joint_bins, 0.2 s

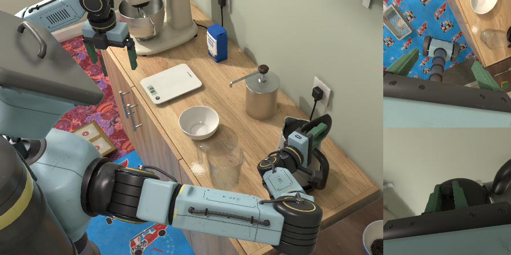R joints 32 87 -69 107 -35 -59 31, 469 -591 1092, 86 -50 -4, -10 -9 -99, 23. L joints 101 8 -70 82 98 -112 78, 422 -8 1284, 0 0 -100, 0 -100 0, 110. Torso joints 405. Camera -395 -546 2056, 62 25 -75, 30 -95 -7

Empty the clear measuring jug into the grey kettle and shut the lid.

130 127 129 130 135 129 110 35 128 128 128 128 128 128 128 255 128
